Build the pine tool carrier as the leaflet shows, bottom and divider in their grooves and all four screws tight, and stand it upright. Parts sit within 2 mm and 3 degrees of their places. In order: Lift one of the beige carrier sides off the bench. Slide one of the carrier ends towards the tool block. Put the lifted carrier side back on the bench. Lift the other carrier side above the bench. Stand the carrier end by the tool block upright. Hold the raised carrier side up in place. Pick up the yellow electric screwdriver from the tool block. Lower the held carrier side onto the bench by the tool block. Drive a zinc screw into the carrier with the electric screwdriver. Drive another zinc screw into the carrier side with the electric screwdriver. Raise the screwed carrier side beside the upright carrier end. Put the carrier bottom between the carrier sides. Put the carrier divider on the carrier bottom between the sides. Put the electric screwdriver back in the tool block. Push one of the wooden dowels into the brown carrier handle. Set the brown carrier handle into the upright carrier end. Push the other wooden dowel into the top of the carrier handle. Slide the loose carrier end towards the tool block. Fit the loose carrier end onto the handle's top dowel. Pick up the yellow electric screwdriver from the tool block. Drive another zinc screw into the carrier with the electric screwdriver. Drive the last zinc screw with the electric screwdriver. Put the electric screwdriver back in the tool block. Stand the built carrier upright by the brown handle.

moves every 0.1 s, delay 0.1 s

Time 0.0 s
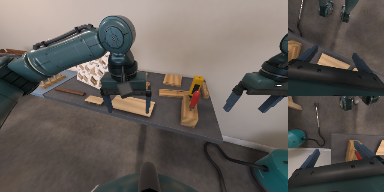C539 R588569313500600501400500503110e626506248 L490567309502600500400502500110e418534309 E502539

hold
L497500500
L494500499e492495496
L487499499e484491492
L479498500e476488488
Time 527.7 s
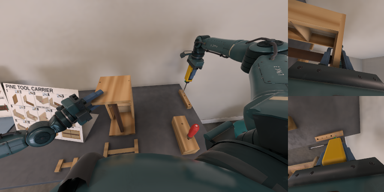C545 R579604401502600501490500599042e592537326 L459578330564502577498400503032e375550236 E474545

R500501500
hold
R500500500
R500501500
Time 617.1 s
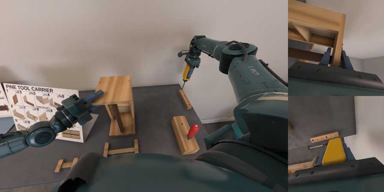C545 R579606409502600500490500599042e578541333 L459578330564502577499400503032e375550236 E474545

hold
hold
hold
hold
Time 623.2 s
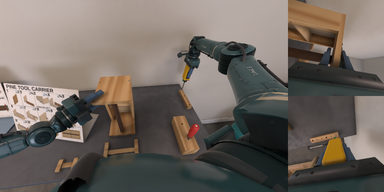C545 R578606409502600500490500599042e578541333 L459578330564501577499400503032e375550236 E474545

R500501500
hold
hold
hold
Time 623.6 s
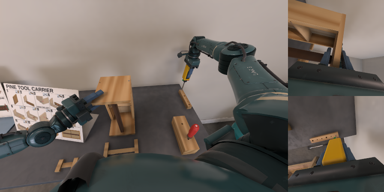C545 R578606409502600500490500599042e578541333 L459578330564501577499400503032e375550236 E474545

hold
hold
hold
hold
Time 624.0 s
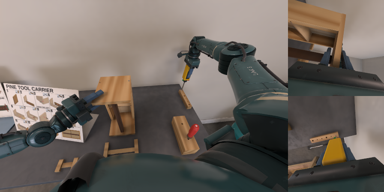C545 R578606409502600500490500599042e578541333 L459578330564501577499400503032e375550236 E474545

hold
hold
hold
hold
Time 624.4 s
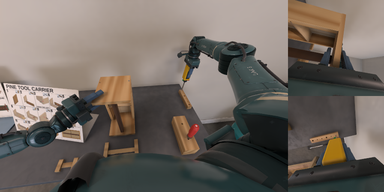C545 R578606409502600500490500599042e578541333 L459578330564501577499400503032e375550236 E474545

R500502500
hold
R501501500
hold
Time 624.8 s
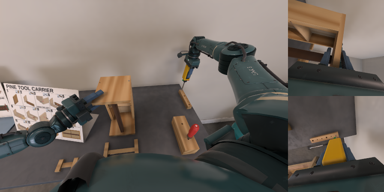C545 R578606409502600500490500599042e578541333 L460578330564501577499400503032e375550236 E474545

hold
hold
hold
hold
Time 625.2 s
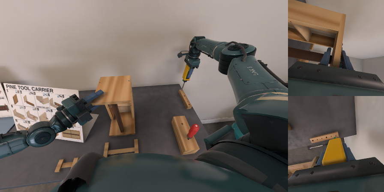C545 R578606409502600500490500599042e578541333 L460578330564501577499400503032e375550236 E474545

hold
hold
hold
hold
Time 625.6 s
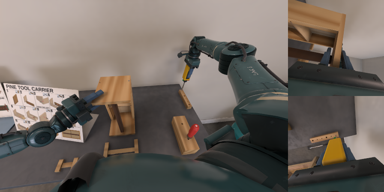C545 R579606409502600500490500599042e578541333 L459578330564501577499400503032e375550236 E474545

hold
hold
hold
hold
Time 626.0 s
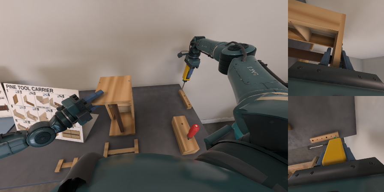C545 R579606409502600500490500599042e578541333 L459578330564501577499400503032e375550236 E474545

hold
hold
hold
hold
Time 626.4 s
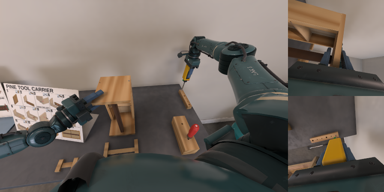C545 R578606409502600500490500599042e578541333 L459578330564501577499400503032e375550236 E474545

hold
hold
hold
hold
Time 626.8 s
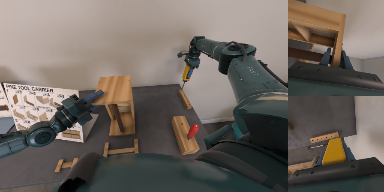C545 R578606409502600500490500599042e578541333 L459578330564501577499400503032e375550236 E474545

R500502500
hold
R500501500
hold
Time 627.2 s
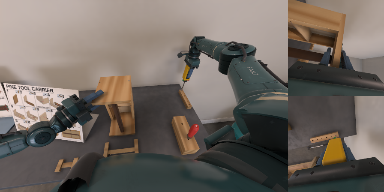C545 R578606409502600500490500599042e578541333 L460578330564501577499400503032e375550236 E474545

hold
hold
hold
hold
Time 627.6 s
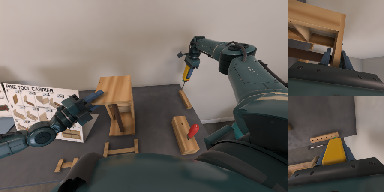C545 R578606409502600500490500599042e578541333 L460578330564501577499400503032e375550236 E474545

hold
hold
hold
hold
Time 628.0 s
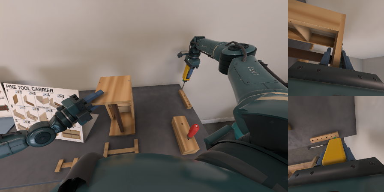C545 R578606409502600500490500599042e578541333 L459578330564501577499400503032e375550236 E474545

hold
hold
hold
R500502500
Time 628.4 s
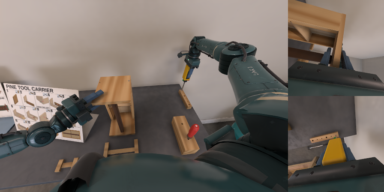C545 R578606409502600500490500599042e578541333 L459578330564501577499400503032e375550236 E474545

hold
R500501500
hold
hold
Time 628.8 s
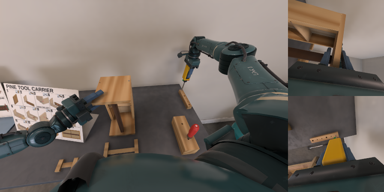C545 R578606409502600500490500599042e578541333 L459578330564501577499400503032e375550236 E474545

R500501500500502500500
R500501500500504500500
R500500500500506500500
R500500500500507500500
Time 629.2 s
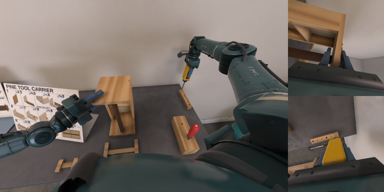C545 R578606409502600500495500600042e579541333 L460578330564501577499400503032e375550236 E474545

R500500500500507500500
R500500500500507500500
R500500500500507500500
R499500500500507500500
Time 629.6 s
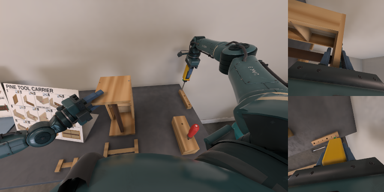C545 R579606409502600500505500600042e579541333 L459578330564501577499400503032e375550236 E474545

R499500500500507500500
R500500500500507500500
R500500500500507500500
R500500500500507500500
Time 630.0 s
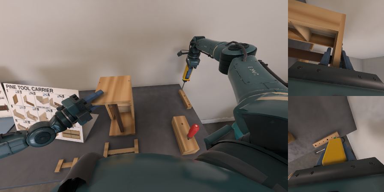C545 R579606409502600499516500599042e578541333 L459578330564501577499400503032e375550236 E474545

R500500500500507500500
R500500500500507500500
R500500500500507500500
R500500500500507500500
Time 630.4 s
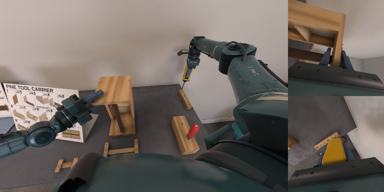C545 R579606409502600499526500597042e578541333 L459578330564501577499400503032e375550236 E474545

R500500500500507500500
R500500500500507500500
R500500500500507500500
R500501500500507500500
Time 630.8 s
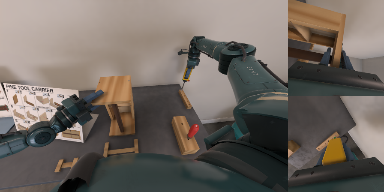C545 R579606409502600499536500593042e578541333 L459578330564501577499400503032e375550236 E474545

R500500500500507500500
R500500500500507500500
R500500500500507500500
R500500500500507500500
